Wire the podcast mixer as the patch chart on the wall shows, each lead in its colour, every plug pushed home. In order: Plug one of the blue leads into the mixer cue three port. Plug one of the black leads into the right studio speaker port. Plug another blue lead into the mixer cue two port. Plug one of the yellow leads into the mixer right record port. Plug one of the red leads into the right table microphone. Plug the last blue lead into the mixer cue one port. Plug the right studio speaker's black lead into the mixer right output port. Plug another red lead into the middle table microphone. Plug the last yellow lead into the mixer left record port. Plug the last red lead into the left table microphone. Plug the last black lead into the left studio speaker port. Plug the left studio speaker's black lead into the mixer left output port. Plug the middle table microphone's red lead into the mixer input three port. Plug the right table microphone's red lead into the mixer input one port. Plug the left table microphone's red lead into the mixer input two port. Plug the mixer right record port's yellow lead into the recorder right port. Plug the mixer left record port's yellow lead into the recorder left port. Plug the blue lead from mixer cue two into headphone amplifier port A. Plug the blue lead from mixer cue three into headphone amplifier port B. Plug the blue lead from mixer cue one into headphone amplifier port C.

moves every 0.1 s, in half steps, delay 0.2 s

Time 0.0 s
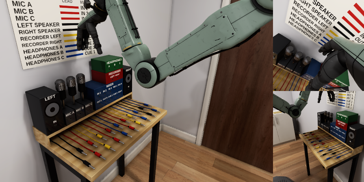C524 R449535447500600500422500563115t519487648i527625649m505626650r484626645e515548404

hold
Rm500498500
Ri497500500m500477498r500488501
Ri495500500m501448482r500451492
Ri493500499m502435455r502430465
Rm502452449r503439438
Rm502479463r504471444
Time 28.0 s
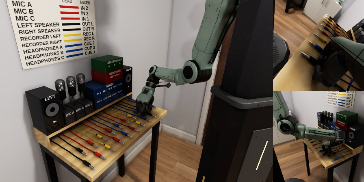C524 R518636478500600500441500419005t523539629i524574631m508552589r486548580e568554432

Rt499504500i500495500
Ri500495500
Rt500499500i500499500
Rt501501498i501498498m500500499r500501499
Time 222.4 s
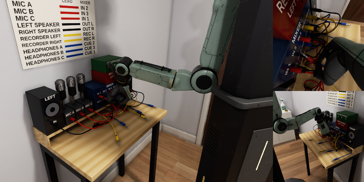C524 R469612462439579494559550564000t522546629i525565631m508554575r486552567e569557414

R488498508t502507497i501493496
R486498507t503508496i502492495
R486496509t503509495i502491495
R486494509500498498500t503510495i502490494
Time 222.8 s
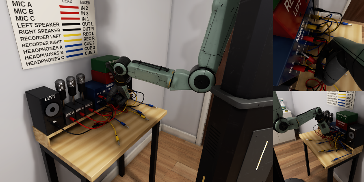C524 R467612462439579494558550564000t520547629i525565631m508554575r486551568e567556414

R490490510501498494500
R495484511504498493500
R499480512504496491500
R501476513505496489500
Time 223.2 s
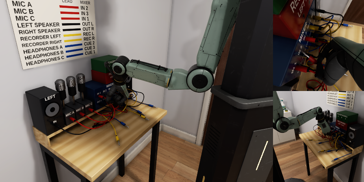C524 R466611463441581494559548565000t519548629i525565631m508554575r486551568e565556415

R501476515505498489500
R501476515505498487500
R503478515505498487500
R503480515507498489500
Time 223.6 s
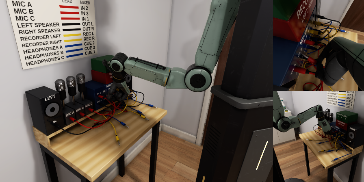C524 R469608464448585496561540569000t518548629i525565631m508554575r486551568e563556416

R504484511504498491500
R505488507504498493500
hold
hold
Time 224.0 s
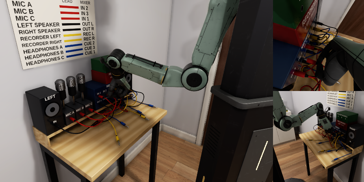C524 R470604467456590498562533571000t519547629i525565631m508554575r486551568e560555417

Rt504507496i502492496r500501499
Rt503505497i501494497
R500498502500500498500t503506497i501493496
R497498503507500495500t503507496i501492495
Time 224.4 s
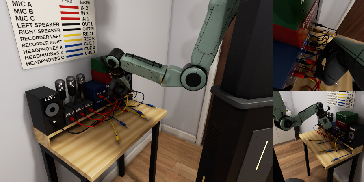C524 R470604467457590499563531572000t520547629i525565632m508554575r486551568e560555417

R493500505513500495500t503506497i501493496
R487500505520502492500t503507497
R484498509525502489500t503508496i502492495
R481498512522502493500t503509495i502491494
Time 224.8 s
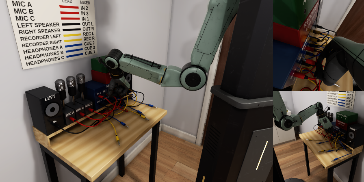C524 R470604467459591503563526573000t520547629i525565632m508554575r486552567e559555416

R478498514515502499500t503510495i502490494
R476498515510502502500i502489494
R476500517507500504500
R478500515503500505500
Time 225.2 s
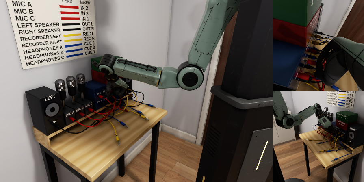C524 R468603469464592518565511575000t519547629i525566632m508554575r486552567e554554416

R480498514
R480498516502500502500
hold
hold
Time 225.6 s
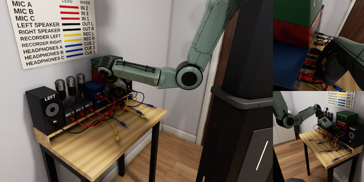C524 R466604471463591520566510575000t519547629i525566632m508554575r486552567e553554416

R480498514t504509495i502490494m500500501r500499501
R485498511t503503497i500497496m500499506r500498505
R488498508t503495499i499505498m500498509r500498507
R495496505t503493500i499508499m500500508r500496509
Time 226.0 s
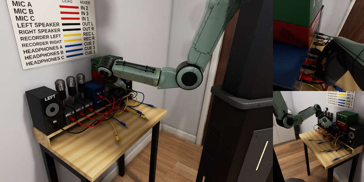C524 R466604471463591521566510575000t519547629i525566632m508554576r486552567e553554416

R502496500t502492501i499508500m500500505r500498508
R507498495m500500503r500499506
R512496491500500500500t501498501i500502501m500500503
R517490489m500500503
